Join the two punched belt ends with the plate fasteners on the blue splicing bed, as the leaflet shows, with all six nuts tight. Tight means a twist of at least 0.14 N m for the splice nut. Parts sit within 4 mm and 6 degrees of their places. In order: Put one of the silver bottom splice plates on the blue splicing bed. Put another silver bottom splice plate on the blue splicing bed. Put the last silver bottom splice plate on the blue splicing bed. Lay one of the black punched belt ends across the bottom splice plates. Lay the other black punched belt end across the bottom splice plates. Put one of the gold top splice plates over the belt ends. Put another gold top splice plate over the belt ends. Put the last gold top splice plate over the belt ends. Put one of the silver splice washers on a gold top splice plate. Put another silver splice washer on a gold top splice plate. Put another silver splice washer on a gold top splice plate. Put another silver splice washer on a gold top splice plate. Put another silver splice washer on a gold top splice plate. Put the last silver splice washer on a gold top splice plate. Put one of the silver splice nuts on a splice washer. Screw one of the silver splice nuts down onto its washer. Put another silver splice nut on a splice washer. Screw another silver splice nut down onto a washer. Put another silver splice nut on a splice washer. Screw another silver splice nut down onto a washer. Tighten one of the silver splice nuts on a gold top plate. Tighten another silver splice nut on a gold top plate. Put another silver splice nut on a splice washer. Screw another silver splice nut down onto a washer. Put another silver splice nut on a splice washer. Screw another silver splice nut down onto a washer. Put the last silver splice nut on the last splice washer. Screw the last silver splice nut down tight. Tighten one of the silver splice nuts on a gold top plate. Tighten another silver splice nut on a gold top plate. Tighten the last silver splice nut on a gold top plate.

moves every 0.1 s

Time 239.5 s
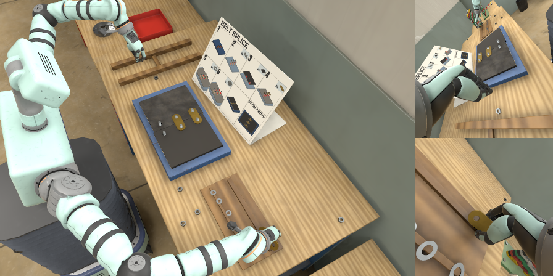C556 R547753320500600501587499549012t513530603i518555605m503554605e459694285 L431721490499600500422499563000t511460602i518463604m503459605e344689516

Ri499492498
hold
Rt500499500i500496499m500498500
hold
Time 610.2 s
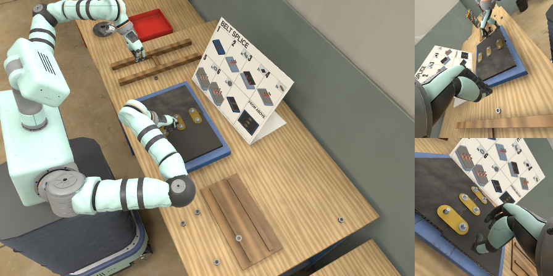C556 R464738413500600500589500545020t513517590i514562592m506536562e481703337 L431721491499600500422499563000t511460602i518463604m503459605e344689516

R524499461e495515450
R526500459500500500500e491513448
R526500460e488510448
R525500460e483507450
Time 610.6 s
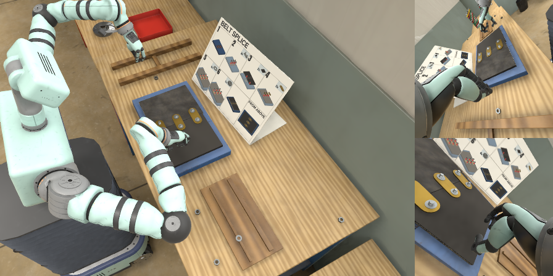C556 R476738395500600500589500545020t513517590i514562592m506536562e477708314 L431721490499600500422499563000t511460602i518463604m503459605e344689516

R526499458e479503450
R526500458
R526500460
R526498461
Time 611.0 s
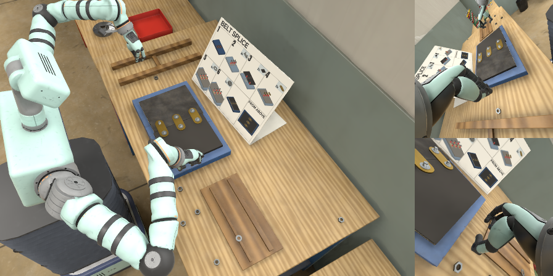C556 R488739378500600500589500545020t513517590i514562592m506536562e466707293 L431721490499600500422499563000t511460602i518463604m503459605e344689516

R525499461
R526500460
R526501459e473482475
R525501459e475479481
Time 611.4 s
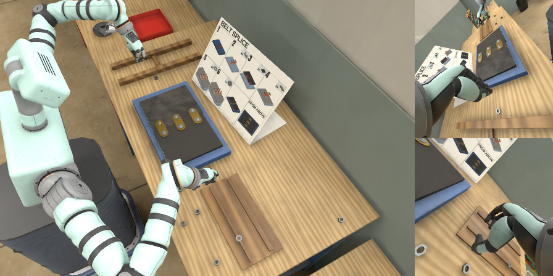C556 R500739360500600500589500545020t513517590i514562592m506536562e454699279 L431721490499600500422499563000t511460602i518463604m503459605e344689516

R525500460
R525500459
R524501459
R525501459
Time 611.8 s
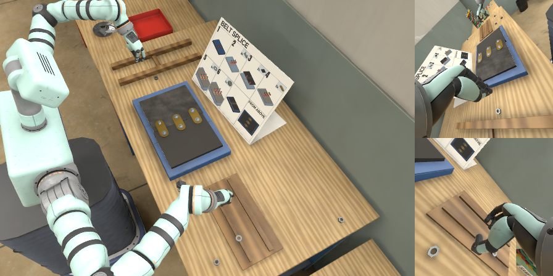C556 R511740342500600500589500545020t513517590i514562592m506536562e444683275 L431721490499600500422499563000t511460602i518463604m503459605e344689516

R525500459
R524501460
R523504463
R517512472
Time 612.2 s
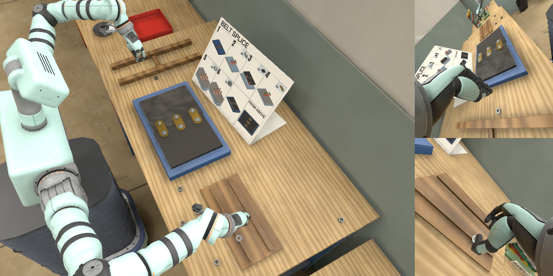C556 R523742326500600500589500545020t513517590i514562592m506536562e443678277 L431721490499600500422499563000t511460602i518463604m503459605e344689516

R508521484
R501524493
R499521498
R498515500
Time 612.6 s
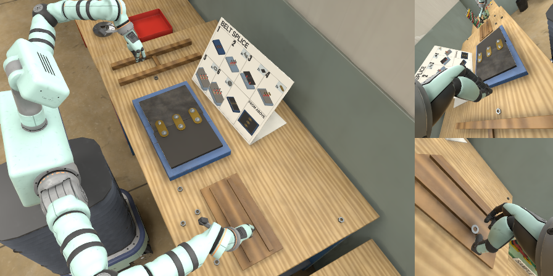C556 R526751321500600500589500545020t513517590i514562592m506536562e444688274 L431721490499600500422499563000t511460602i518463604m503459605e344689516

R497510501
R497506501
hold
hold
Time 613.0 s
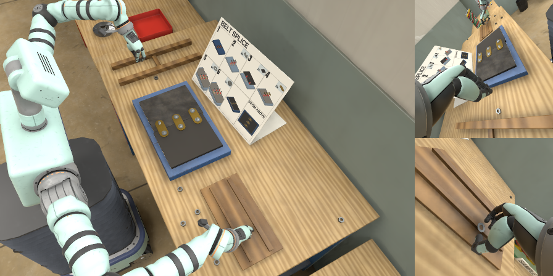C556 R526755322500600500589500545020t513517590i514562592m506536562e445691273 L431721490499600500422499563000t511460602i518463604m503459605e344689516

hold
hold
hold
hold
R498498500
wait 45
R499499500
R500500500
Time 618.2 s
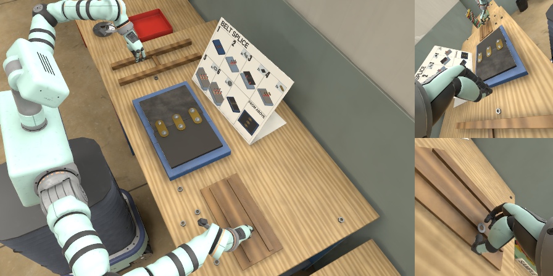C556 R526755322500600500589500545020t513517590i514562592m506536562e445691273 L431721490499600500422499563000t511460602i518463604m503459605e344689516

R501500500
R500500500
hold
hold
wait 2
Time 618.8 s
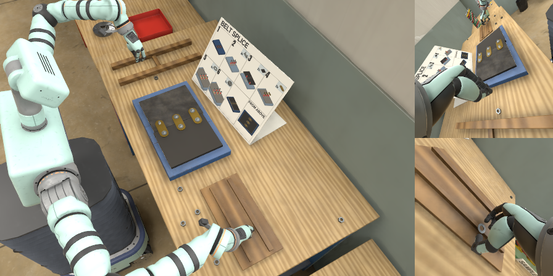C556 R526756322500600500589500545020t513517590i514562592m506536562e445693273 L431721490499600500422499563000t511460602i518463604m503459605e344689516

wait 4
R499499500
R499500500
hold
hold
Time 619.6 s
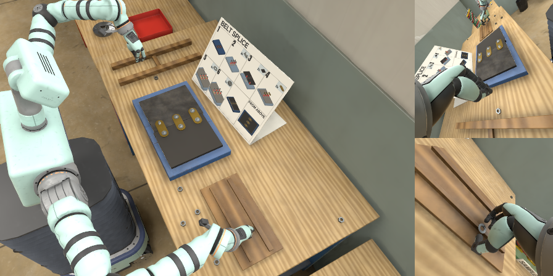C556 R526756322500600500589500545020t513517590i514562592m506536562e446694273 L431721490499600500422499563000t511460602i518463604m503459605e344689516

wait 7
Rt500504500i500496500
Rt501505500i501495500
Ri501495500
Ri501495500
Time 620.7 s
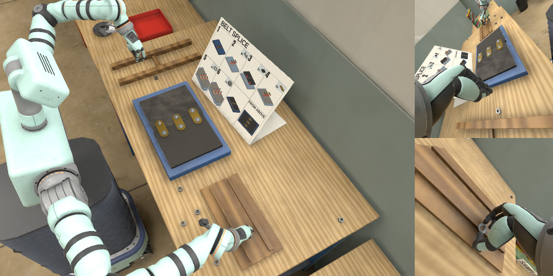C556 R526756322500600500589500545013t514521590i515557592m506536562e445694273 L431721490499600500422499563000t511460602i518463604m503459605e344689516

Rt500502500i500495500
Ri500495500
Rt500502500i500495500
Rt501503500i501495500
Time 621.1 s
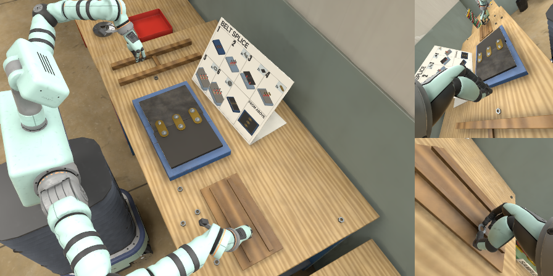C556 R526756322500600500589500545009t514523591i515552592m506536562e445694273 L431721490499600500422499563000t511460602i518463604m503459605e344689516

Rt500501500i500499500
Rt500500499i500499499m500500499
hold
Rm500500498
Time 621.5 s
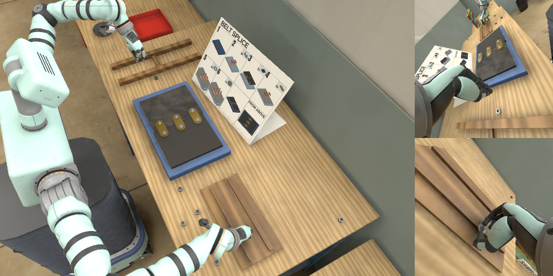C556 R526756322500600500589500545008t514523590i515551592m506537562e446694273 L431721490499600500422499563000t511460602i518463604m503459605e344689516

hold
hold
R498497500
R498496500
R499495499t500501500
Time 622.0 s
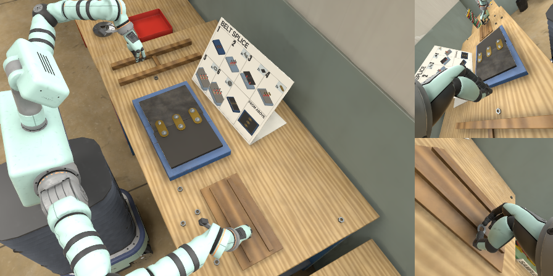C556 R526756322500600500589500545008t514523590i515551591m506537560e445693273 L431721490499600500422499563000t511460602i518463604m503459605e344689516

R499495499
hold
Ri500499500
hold
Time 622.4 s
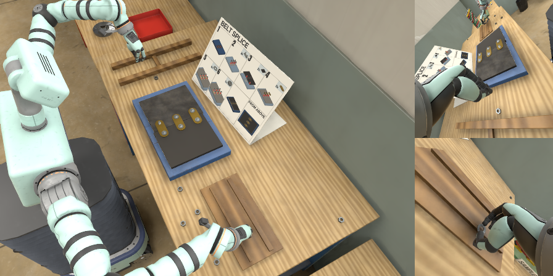C556 R526755322500600500589500545008t514524590i515551591m506537560e445693273 L431721490499600500422499563000t511460602i518463604m503459605e344689516

hold
hold
hold
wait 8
R499492499
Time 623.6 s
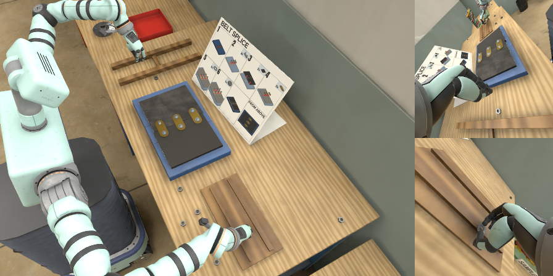C556 R526755322500600500589500545008t514524590i515551592m506536560e445693273 L431721490499600500422499563000t511460602i518463604m503459605e344689516

R499486499
R498481500
R498477501
R496473504
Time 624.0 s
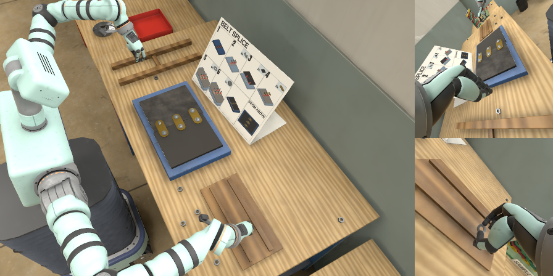C556 R526747323500600500589500545008t514524590i515551592m506536560e445687274 L431721490499600500422499563000t511460602i518463604m503459605e344689516

R492472508500499501500
R486480517
R480489526
R478494530500499501500
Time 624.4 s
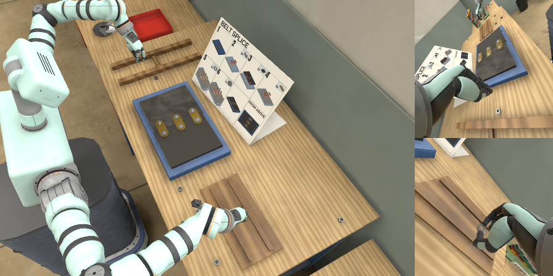C556 R521740330499600499589501546008t514524590i515551592m506536560e443680276 L431721490499600500422499563000t511460602i518463604m503459605e344689516

R478496531i500498499
R478497531
R478498531
R478498531500499501500i500499500
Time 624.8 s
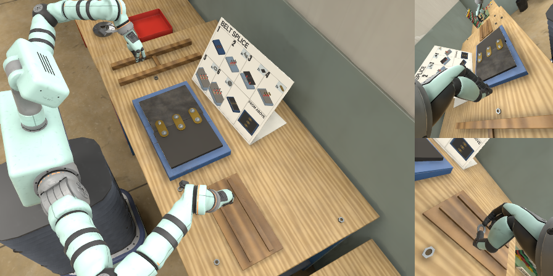C556 R511739346498600499589502546007t514524590i515550591m506536560e446688275 L431721490499600500422499563000t511460602i518463604m503459605e344689516

R478498531
R477499532
R478499532499499501500
R479498532
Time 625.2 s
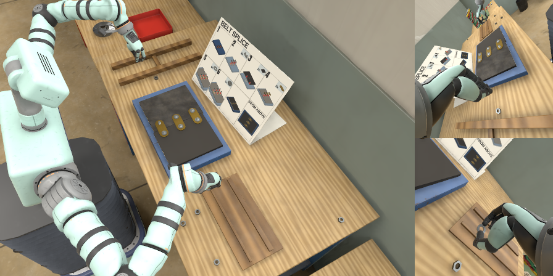C556 R501739360497600498588504547007t514524590i515550592m506536560e454699279 L431721490499600500422499563000t511460602i518463604m503459605e344689516

R479498532
R479498532
R479498531501499501500t500501500
R478499531
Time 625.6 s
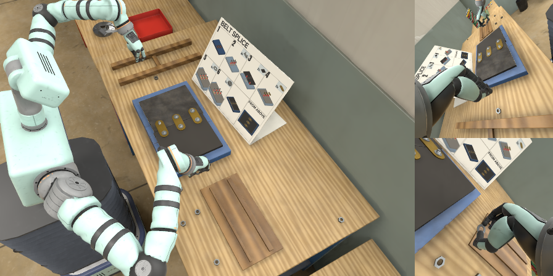C556 R492739374497600498588504548007t514524590i515550592m506536560e464705289 L431721490499600500422499563000t511460602i518463604m503459605e344689516

R478499531500499501500
R479499531i500498499
R479499530
R478499530500499501500t500501499
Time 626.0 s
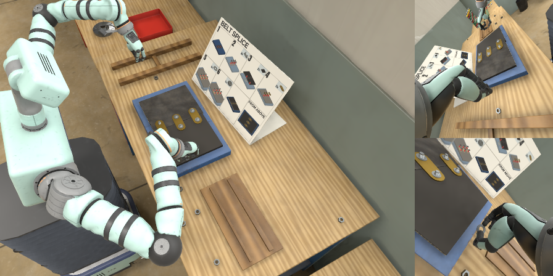C556 R483739388496600497587505549007t514524591i515550591m506536560e472708303 L431721490498600500422499563000t511460602i518463604m503459605e344689516

R476499531i500499500e516504539
R477499531e514503541
R478499530500499501500e512500540
R479498530e509497540
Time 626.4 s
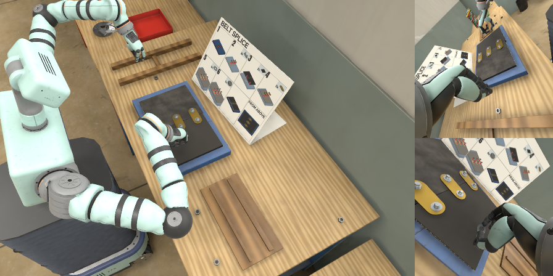C556 R473740402495600497587506550007t514524590i515550592m506536560e479708320 L431721491498600500422499563000t511460602i518463604m503459605e344689516

R479498531e506496541
R479498531e504496542
R480498531500499501500e502497542
R480498531e499496540
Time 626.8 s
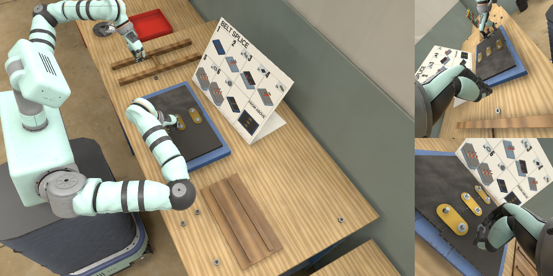C556 R464739417494600496586507550007t514524590i515550592m506536560e481705339 L431721491499600500422499563000t511460602i518463604m503459605e344689516

R479497530e496495538
R480499526e495498534
R483502522500499501500e495502529
R488505517e495506521
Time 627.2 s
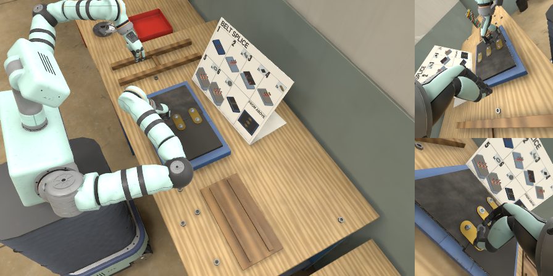C556 R456740429493600495586509551007t514524590i515550592m506536560e479703354 L431721491499600500422499563000t511460602i518463604m503459605e344689516

R492507511e496509514
R495508505e497511507
R497508500
hold
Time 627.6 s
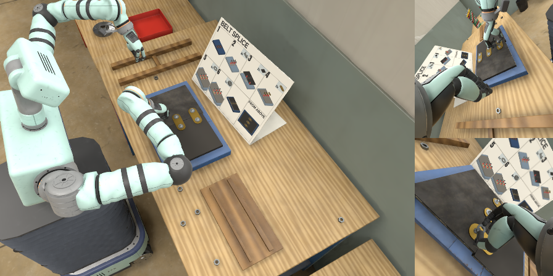C556 R455744431493600495586508551007t514524590i515550592m506536560e477706358 L431721491499600500422499563000t511460602i518463604m503459605e344689516

R499500498
hold
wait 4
R500499498
hold
